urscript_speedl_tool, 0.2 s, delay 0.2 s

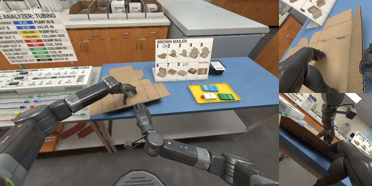R -10 575 341, -16 82 55, -22 -57 79, 96, tips 15 -12 123, 21 102 126, 4 107 125, -13 107 122, -28 104 102. L -63 582 488, 1 100 2, -58 2 -81, 96, tips 16 8 123, 21 -106 124, 4 -106 125, -12 -107 122, -28 -104 102. Base. Head -3 46. Camera 1398, 0 74 67, 100 0 0

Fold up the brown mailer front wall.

speedl(in_tool([0.002, -0.013, 0.000, 0.00, 0.00, 0.00]), a=5) # right
rq_move(0) # right
set_thumb([0.000, 0.000, 0.000]) # right
set_index([0.000, 0.000, 0.000]) # right
set_middle([0.000, 0.000, 0.000]) # right
set_ring([0.000, 0.000, 0.000]) # right
set_little([0.000, 0.000, 0.000]) # right
speedl(in_tool([0.000, 0.000, 0.000, 0.00, 0.00, 0.00]), a=5) # left
rq_move(1) # left
set_thumb([0.000, 0.000, 0.000]) # left
set_index([0.000, 0.000, 0.000]) # left
set_middle([0.000, 0.000, 0.000]) # left
set_ring([0.000, 0.000, 0.000]) # left
set_little([0.000, 0.000, 0.000]) # left
set_base([0.000, 0.000, 0.00])
set_head([0.00, 0.00])
